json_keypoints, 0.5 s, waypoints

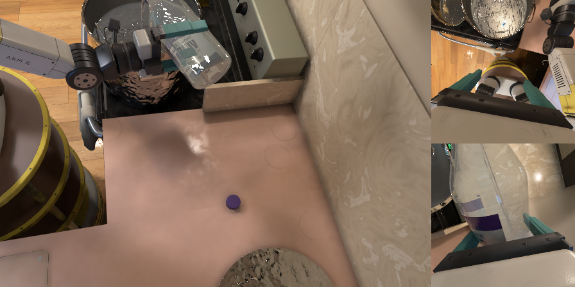R 734 -54 318, 98 19 -2, 4 -9 99, 104. L 347 79 462, 0 0 -100, 0 -100 0, 110. Camera 607 -600 883, 18 44 -88, 98 -19 10
{"right": {"points": [616.4, -76.4, 321.1, 731.6, -48.5, 256.7, 736.9, -59.9, 379.6]}, "left": {"points": [347.0, 79.4, 582.3, 346.7, 14.4, 462.3, 346.7, 144.4, 462.3]}}

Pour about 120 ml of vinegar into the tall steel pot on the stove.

{"right": {"points": [616.3, -76.5, 323.4, 731.6, -48.7, 264.0, 736.7, -59.8, 376.6]}, "left": {"points": [346.9, 79.3, 582.3, 346.8, 14.3, 462.3, 346.8, 144.3, 462.3]}}
